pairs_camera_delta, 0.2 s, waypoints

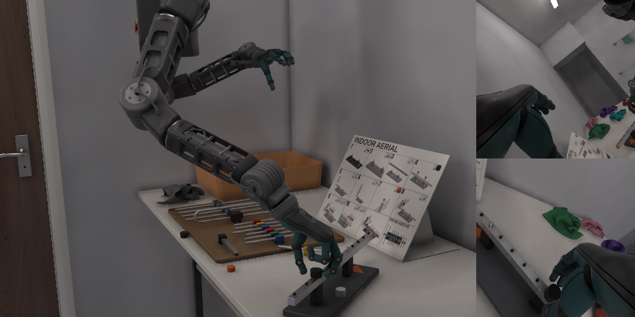R 164 235 1249, 4 98 19, 96 1 -27, 36, tips 15 21 124, 24 72 125, 6 72 126, -10 41 66. L 135 -277 1957, 37 80 -47, -31 58 75, 96, tips 15 12 123, 21 -106 124, 4 -106 125, -13 -107 122. Base. Camera 579, -4 -98 -20

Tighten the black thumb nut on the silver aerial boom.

R: position x=+0 y=+0 z=+0 rotation rx=+0.1 ry=+1.5 rz=+0.3 grip=-10 thumb thumb_x=+0 thumb_y=+5 thumb_z=+0 index index_x=+0 index_y=-4 index_z=+0 middle middle_x=+0 middle_y=-6 middle_z=-1 ring ring_x=+0 ring_y=+0 ring_z=+0 | L: position x=+0 y=+0 z=+0 | base forward=+0 left=+0 turn_left=+0.0
